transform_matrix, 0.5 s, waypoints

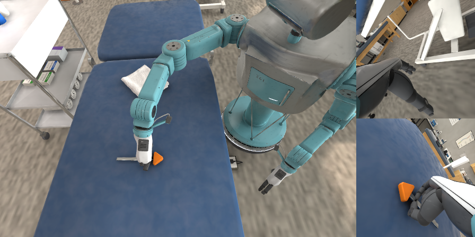R 800 -164 746, 9 -16 -98, 75 66 -3, 0, tips 18 34 106, 19 56 106, 6 43 65. L 429 260 445, -1 0 -100, -100 0 1, 96, tips 15 12 123, 21 -106 124, 4 -106 125. Camera 860 104 1402, -36 -39 -85, -68 73 -5
right matrix: -0.658 0.747 0.094 0.800 0.731 0.664 -0.155 -0.164 -0.178 -0.033 -0.983 0.746; gripper: 0.000; thumb: 0.018 0.034 0.106; index: 0.019 0.056 0.106; middle: 0.006 0.043 0.065
left matrix: -0.001 -1.000 -0.009 0.429 -1.000 0.001 -0.001 0.260 0.001 0.009 -1.000 0.445; gripper: 0.096; thumb: 0.015 0.012 0.123; index: 0.021 -0.106 0.124; middle: 0.004 -0.106 0.125

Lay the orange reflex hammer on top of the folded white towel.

right matrix: -0.658 0.747 0.090 0.798 0.730 0.663 -0.167 -0.166 -0.185 -0.044 -0.982 0.760; thumb: 0.018 0.036 0.105; index: 0.019 0.055 0.107; middle: 0.006 0.045 0.063
left matrix: 0.000 -1.000 -0.021 0.428 -1.000 0.001 -0.002 0.259 0.002 0.021 -1.000 0.446
